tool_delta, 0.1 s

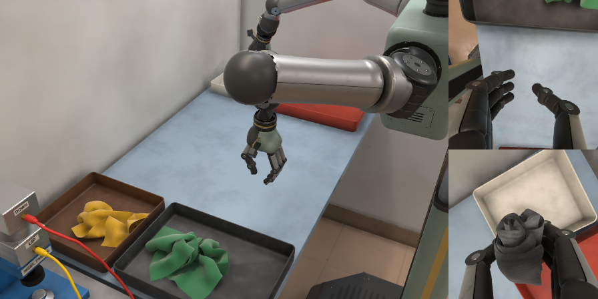R 117 809 1782, -22 93 29, 82 2 57, 26, tips 0 -28 145, 23 17 147, 0 17 146, -23 16 147. L 104 770 1019, 0 100 0, -88 0 48, 30, tips 0 24 145, 23 -23 147, 0 -23 147, -23 -23 147. Base. Camera 933, 0 56 83, 100 0 0

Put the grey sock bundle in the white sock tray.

R522516520503503487498t500501500i500500500m500499500r500499500 L500500500500500500501t500500500i500500500m500500500r500499500 B500500500
